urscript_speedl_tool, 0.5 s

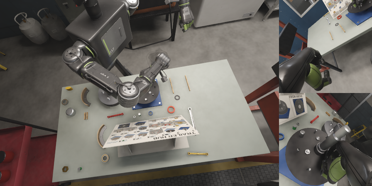R -44 834 425, 1 100 -1, -98 1 -20, 3, tips 18 34 107, 18 58 107, 7 45 62, -10 43 56, -22 42 51. L 208 746 781, 1 100 0, -27 0 96, 8, tips 18 -30 106, 18 -63 108, 7 -43 74, -10 -40 66, -22 -39 60. Base. Camera 1761, -10 91 40, 99 11 0

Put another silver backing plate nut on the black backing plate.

speedl(in_tool([-0.001, -0.001, 0.003, -0.02, 0.01, 0.74]), a=5) # right
rq_move(254) # right
set_thumb([0.000, 0.006, -0.002]) # right
set_index([0.001, -0.003, -0.002]) # right
set_middle([0.000, 0.000, 0.000]) # right
set_ring([0.000, 0.000, 0.000]) # right
set_little([0.000, 0.000, 0.000]) # right
speedl(in_tool([0.000, 0.000, 0.000, 0.00, 0.00, 0.00]), a=5) # left
rq_move(235) # left
set_thumb([0.000, 0.000, 0.000]) # left
set_index([0.000, 0.000, 0.000]) # left
set_middle([0.000, 0.000, 0.000]) # left
set_ring([0.000, 0.000, 0.000]) # left
set_little([0.000, 0.000, 0.000]) # left
set_base([0.000, 0.000, 0.000])
